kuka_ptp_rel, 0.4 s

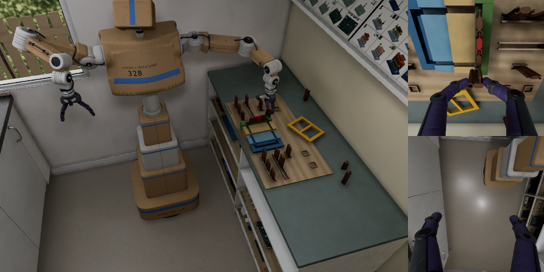R joints -13 127 25 136 -67 29 65, 255 -380 339, 0 0 -100, 0 100 0, 126, tips 0 -74 146, 0 74 147. L joints 66 80 -77 64 -77 -6 76, 278 674 147, 0 12 -99, -100 -4 0, 22, tips 0 19 146, 0 -19 146. Torso joints 662. Base. Camera 1522 -66 1390, -67 18 -72, 26 96 -1

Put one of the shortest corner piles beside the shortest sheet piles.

L: PTP_REL {A1 -1.59, A2 -0.59, A3 -0.49, A4 -0.83, A5 2.04, A6 0.60, A7 -0.18}
L: GRIP(7.0)
